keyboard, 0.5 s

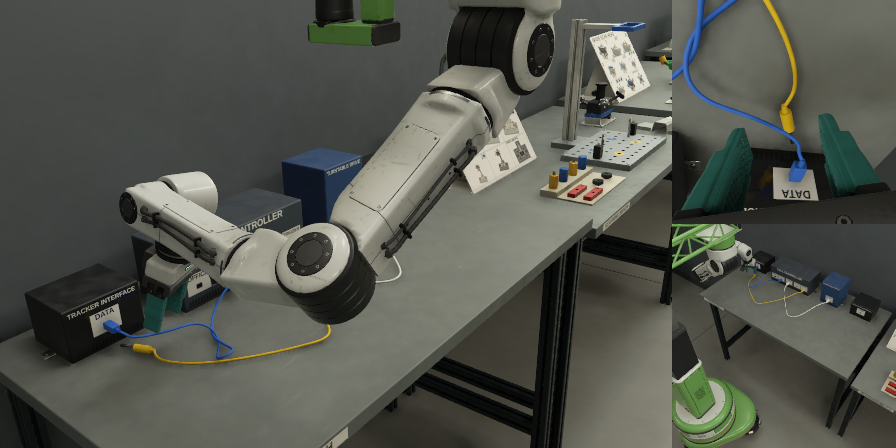R -315 544 965, -33 94 10, -30 0 -95, 55. Base. Camera 629, -2 38 92, 100 5 0

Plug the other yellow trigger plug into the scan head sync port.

> d2 f37 x29
